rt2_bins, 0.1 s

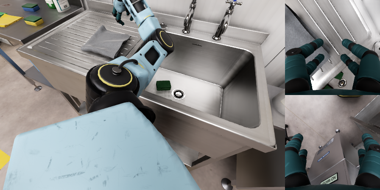R 418 -242 1033, 0 0 -100, 0 100 0, 112, tips 19 -66 131, 19 66 131, -19 66 131, -19 -66 131. L 242 793 1000, 16 47 -87, 96 12 24, 35, tips 18 26 131, 19 -25 131, -19 -26 131, -19 26 131. Camera 78 70 1301, 20 56 -80, 94 -34 0

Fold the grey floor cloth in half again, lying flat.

0 128 128 128 128 128 128 0 128 128 128 128 128 128 128 128 128 128 128 128 129 131 120 131 137 99 192 128 126 128 128 130 128 128 131 128 128 126 128
